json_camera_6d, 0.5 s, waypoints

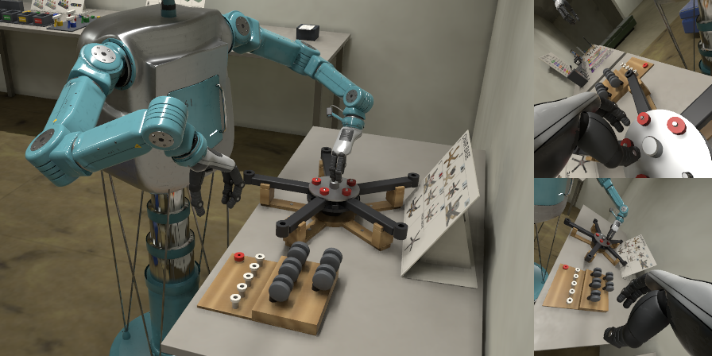R -100 50 1151, -2 89 46, 77 -27 57, 46, tips 15 16 125, 23 77 125, 6 77 126. L 211 -11 1768, -2 89 46, 35 -43 83, 37, tips 15 -21 124, 24 -72 125, 6 -73 125. Base. Camera 941, 2 -89 -46
{"right": {"position": [-0.100, 0.050, 1.151], "rotation": [-0.634, -0.366, 0.681, 0.773, -0.274, 0.573], "gripper": 0.046, "thumb": [0.015, 0.016, 0.125], "index": [0.023, 0.077, 0.125], "middle": [0.006, 0.077, 0.126]}, "left": {"position": [0.211, -0.011, 1.768], "rotation": [-0.935, -0.179, 0.306, 0.354, -0.426, 0.833], "gripper": 0.037, "thumb": [0.015, -0.021, 0.124], "index": [0.024, -0.072, 0.125], "middle": [0.006, -0.073, 0.125]}, "base": [0.000, 0.000, 0.000]}

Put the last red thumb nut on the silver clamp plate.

{"right": {"position": [-0.100, 0.050, 1.151], "rotation": [-0.634, -0.366, 0.681, 0.773, -0.274, 0.573], "gripper": 0.046, "thumb": [0.015, 0.016, 0.125], "index": [0.023, 0.077, 0.125], "middle": [0.006, 0.077, 0.126]}, "left": {"position": [0.052, 0.061, 1.657], "rotation": [-0.944, -0.165, 0.286, 0.330, -0.428, 0.841], "gripper": 0.036, "thumb": [0.015, -0.021, 0.124], "index": [0.024, -0.073, 0.126], "middle": [0.006, -0.073, 0.125]}, "base": [0.000, 0.000, 0.000]}
